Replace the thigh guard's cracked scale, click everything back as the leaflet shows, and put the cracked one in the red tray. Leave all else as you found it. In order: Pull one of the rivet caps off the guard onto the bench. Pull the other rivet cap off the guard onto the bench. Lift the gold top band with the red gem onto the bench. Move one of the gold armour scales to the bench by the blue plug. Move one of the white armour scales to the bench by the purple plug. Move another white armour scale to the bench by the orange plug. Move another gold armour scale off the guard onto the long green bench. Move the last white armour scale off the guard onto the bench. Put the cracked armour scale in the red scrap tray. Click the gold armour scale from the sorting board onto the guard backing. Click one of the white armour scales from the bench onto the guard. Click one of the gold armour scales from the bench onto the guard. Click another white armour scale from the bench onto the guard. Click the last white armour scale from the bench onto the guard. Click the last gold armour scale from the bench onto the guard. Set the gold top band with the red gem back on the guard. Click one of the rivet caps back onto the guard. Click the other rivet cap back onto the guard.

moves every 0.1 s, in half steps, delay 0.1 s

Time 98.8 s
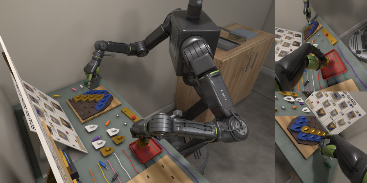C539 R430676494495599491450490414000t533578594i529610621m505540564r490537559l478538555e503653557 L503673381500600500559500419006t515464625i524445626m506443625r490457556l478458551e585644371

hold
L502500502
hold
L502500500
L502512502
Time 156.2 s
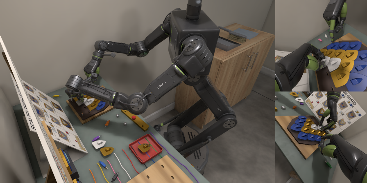C539 R430676494495599491450490414000t533578594i529610621m505540564r490537559l478538555e503653557 L418676455509599511560504420005t515464624i524445626m506443625r490457556l478458550e497642408

L502516500
hold
hold
L500506498
L502496498
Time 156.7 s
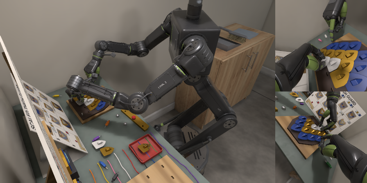C539 R430676494495599491450490414000t533578594i529610621m505540564r490537559l478538555e503653557 L419677455508599511560504420005t516465624i524445626m506444624r490457556l478458550e497642408

L502488498
L502482498
hold
L504490501
hold
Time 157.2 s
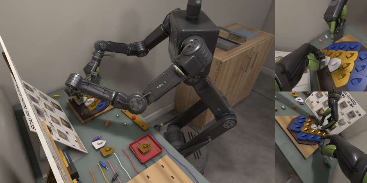C539 R430676494495599491450490414000t533578594i529610621m505540564r490537559l478538555e503653557 L418674455509599511560503420006t515464624i524445626m506443625r490457556l478458550e497642407

hold
hold
hold
L502496500
hold
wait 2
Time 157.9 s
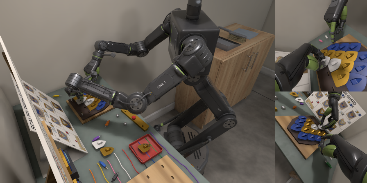C539 R430676494495599491450490414000t533578594i529610621m505540564r490537559l478538555e503653557 L418674455509599511560503420006t515464624i524445626m506443625r490457556l478458550e497641407

Lt500489496i498507497m500504498
hold
L502498498
hold
hold
hold
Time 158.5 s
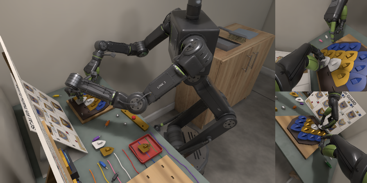C539 R430676494495599491450490414000t533578594i529610621m505540564r490537559l478538555e503653557 L418674455509599511560503420006t514465624i523445625m507443625r490457556l478458550e497641407

L503502503496500499500
L505506505494498499500
L503508503
L502508500
L502508500
L503508503
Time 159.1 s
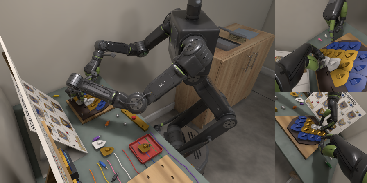C539 R430676494495599491450490414000t533578594i529610621m505540564r490537559l478538555e503653557 L419676455509599508561501421006t514464624i523445625m507443625r490457556l478458550e497642408

L504510501
L502514498
hold
hold
Lt501492498i499504499
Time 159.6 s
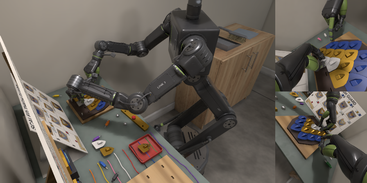C539 R430676494495599491450490414000t533578594i529610621m505540564r490537559l478538555e503653557 L419678455509599508561501421006t514464624i523445625m507443625r490457556l478458550e497643408

L502500500t500497499i500502499m500501499
L504498501t500501500i500499500m500499500
L504494499t500503500i500497500m500497500
L504476499t500505500i500495500m500495500
L508456494t501506500i500491500m500494500r500502504l500502504
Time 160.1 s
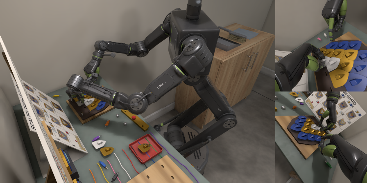C539 R430676494495599491450490414000t533578594i529610621m505540564r490537559l478538555e503653557 L419676455510599508561501421012t514467624i524442625m507440625r490457556l478458550e497642408

L524452466497500505500t501503500i500493500l500501503
L541462435493500511500m500498500r500502507l501502506
L554480414491498512500i500499500l500501502
L558492406491498514500r500500504l501502503
L556500406491498514500r500500502l501501503
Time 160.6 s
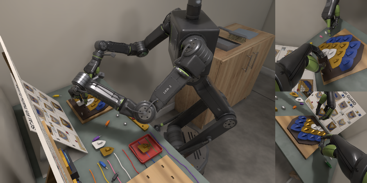C539 R430676494495599491450490414000t533578594i529610621m505540564r490537559l478538555e503653557 L429669437499600502562502421020t514470624i524435625m507435625r490459563l478461556e508645391

L554500406491498512500r500500502
L554498407491498512500
L553498409491498514500r500500502l500500501
L553498409491500514500r500501501
L555500410491500514500
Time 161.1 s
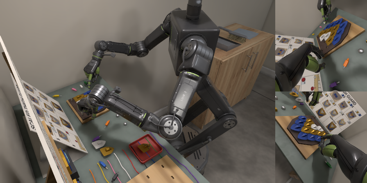C539 R430676494495599491450490414000t533578594i529610621m505540564r490537559l478538555e503653557 L443669411486599493563504422020t514470624i524435625m507435625r490459566l479461559e531644372

L555502410491498514500e589478452
L550508413491498512500e586478462
L538518433492498508500
L527528455495498505500
L515536477497500503500
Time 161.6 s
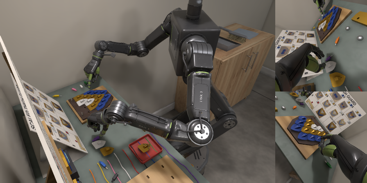C539 R430676494495599491450490414000t533578594i529610621m505540564r490537559l478538555e503653557 L454673390476596486563505423020t514470624i524435625m507435625r490460566l479461559e551639363

L506536493
L502524502
hold
hold
hold
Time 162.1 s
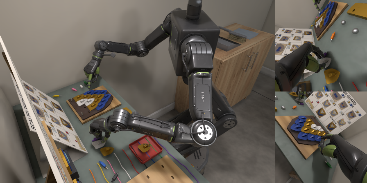C539 R430676494495599491450490414000t533578594i529610621m505540564r490537559l478538555e503653557 L455679389475596486563505423020t514470624i524435625m507435625r490460566l479461559e553641364

hold
L502502500498502500500
L502506500
L500508500500502500500
L498510498
L498508498
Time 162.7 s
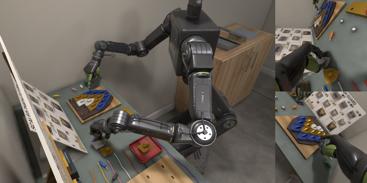C539 R430676494495599491450490414000t533578594i529610621m505540564r490537559l478538555e503653557 L454681389475596486562505422020t514470624i524435625m507435625r490460566l479461559e553641364

L498508500
L498504500
L500500502
L502498502
hold
hold
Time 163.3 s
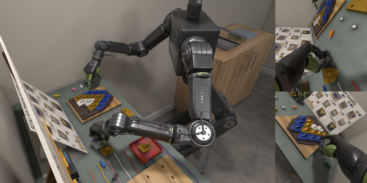C539 R430676494495599491450490414000t533578594i529610621m505540564r490537559l478538555e503653557 L454683388475596486562505422020t514470624i524435625m507435625r490460566l479461559e552642365

hold
L500498500t501496500i500505500m500505500
hold
Li500505500
Lt500497500i500506500m500505500
L502496502t500497500i500505500m500505500
Li500506499
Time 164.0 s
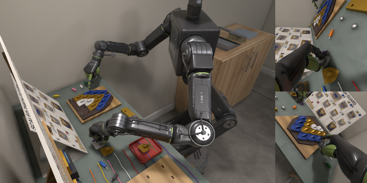C539 R430676494495599491450490414000t533578594i529610621m505540564r490537559l478538555e503653557 L454683388475596486562505422008t515466624i524443626m507442625r490460566l479461559e552642365

Lt500501500i500506500m499500500
Lt500497499i500502499m499502499
Lt501491497i499503498m499504498r500500498l500499499
Lt502486495i498504497m500506497r500500497l501500497
Lt502487496
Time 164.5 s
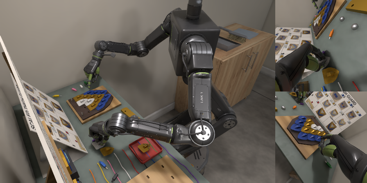C539 R430676494495599491450490414000t533578594i529610621m505540564r490537559l478538555e503653557 L454683388475596486562505422006t515465624i524445625m506444625r490460564l479461558e552642365

Lt501489497r500500497l501499497
L503494503i499506498r500500497l501500497
L503486505
L503470505r500500497l500500498
L501454504
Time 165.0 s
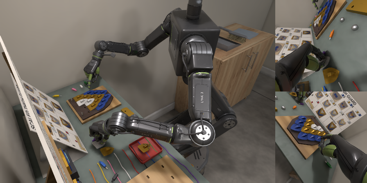C539 R430676494495599491450490414000t533578594i529610621m505540564r490537559l478538555e503653557 L454680389475596486562505422005t515465624i524445625m507444625r490460560l480461554e552641364

L498438508
L492430519500500498500r500499498l500499498
L475448548504500493500
L463472576507502485500
L456488588508502483500r499499499l500499499
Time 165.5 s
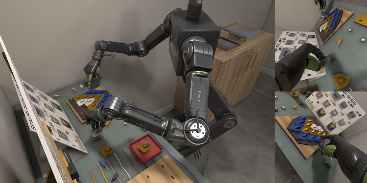C539 R430676494495599491450490414000t533578594i529610621m505540564r490537559l478538555e503653557 L449667398481597489562503421005t515465624i524445625m507444625r491459557l479460552e540639365

L453494592508502483500
L456496595507502485500
L459494593507500485500r500499499l500499500
L457494591509500486500
L455496592509502486500
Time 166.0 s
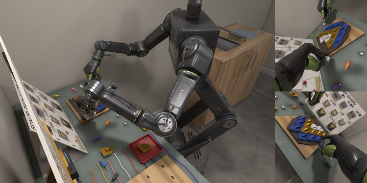C539 R430676494495599491450490414000t533578594i529610621m505540564r490537559l478538555e503653557 L435666426498600497561500421005t515465624i524445625m507444625r490458556l478458551e517643380

L456498595507502485500
L457500591507500485500
L465508572507500489500
L476518552506502493500
L488528528503500497500
